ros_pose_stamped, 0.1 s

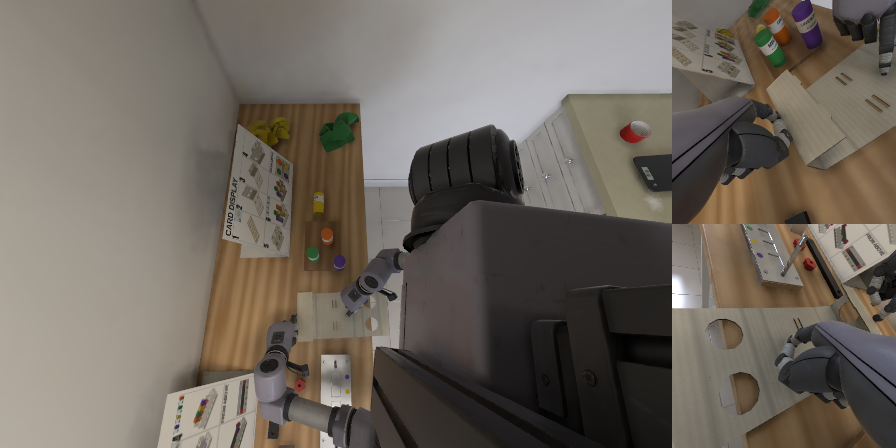R 96 -116 892, -12 -13 -98, 62 77 -18, 0, tips 33 78 94, 27 111 121, 5 40 64, -11 38 59, -27 36 55. L 305 32 941, -2 14 -99, -17 98 14, 0, tips 33 -78 95, 26 -110 121, 5 -40 64, -11 -38 59, -27 -36 55. Base. Camera 167 -53 1854, 5 -34 -94, -99 -14 0
right_pose: {position: {x: 0.0958, y: -0.1163, z: 0.8922}, orientation: {x: -0.331, y: -0.940, z: 0.082, w: 0.033}}
right_gripper: {position: 0.0000}
right_thumb: {thumb_x: 0.0329, thumb_y: 0.0778, thumb_z: 0.0940}
right_index: {index_x: 0.0266, index_y: 0.1112, index_z: 0.1209}
right_middle: {middle_x: 0.0050, middle_y: 0.0402, middle_z: 0.0639}
right_ring: {ring_x: -0.0112, ring_y: 0.0375, ring_z: 0.0588}
right_little: {little_x: -0.0268, little_y: 0.0362, little_z: 0.0548}
left_pose: {position: {x: 0.3053, y: 0.0322, z: 0.9414}, orientation: {x: 0.083, y: -0.994, z: -0.068, w: 0.003}}
left_gripper: {position: 0.0000}
left_thumb: {thumb_x: 0.0326, thumb_y: -0.0784, thumb_z: 0.0946}
left_index: {index_x: 0.0265, index_y: -0.1103, index_z: 0.1209}
left_middle: {middle_x: 0.0050, middle_y: -0.0403, middle_z: 0.0639}
left_ring: {ring_x: -0.0112, ring_y: -0.0378, ring_z: 0.0591}
left_little: {little_x: -0.0268, little_y: -0.0359, little_z: 0.0547}
base: {forward: 0.0000, left: 0.0000, turn_left: 0.000}

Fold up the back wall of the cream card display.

right_pose: {position: {x: 0.0932, y: -0.1184, z: 0.8868}, orientation: {x: -0.329, y: -0.938, z: 0.098, w: 0.035}}
right_thumb: {thumb_x: 0.0329, thumb_y: 0.0777, thumb_z: 0.0940}
right_index: {index_x: 0.0256, index_y: 0.1016, index_z: 0.1240}
right_middle: {middle_x: 0.0050, middle_y: 0.0394, middle_z: 0.0647}
right_ring: {ring_x: -0.0111, ring_y: 0.0371, ring_z: 0.0586}
right_little: {little_x: -0.0265, little_y: 0.0358, little_z: 0.0555}
left_pose: {position: {x: 0.3065, y: 0.0323, z: 0.9134}, orientation: {x: 0.080, y: -0.994, z: -0.071, w: 0.005}}
left_thumb: {thumb_x: 0.0334, thumb_y: -0.0786, thumb_z: 0.0947}
left_index: {index_x: 0.0263, index_y: -0.1104, index_z: 0.1208}
left_middle: {middle_x: 0.0050, middle_y: -0.0399, middle_z: 0.0642}
left_ring: {ring_x: -0.0116, ring_y: -0.0378, ring_z: 0.0590}
left_little: {little_x: -0.0265, little_y: -0.0360, little_z: 0.0549}
base: {forward: 0.0000, left: 0.0001, turn_left: 0.000}
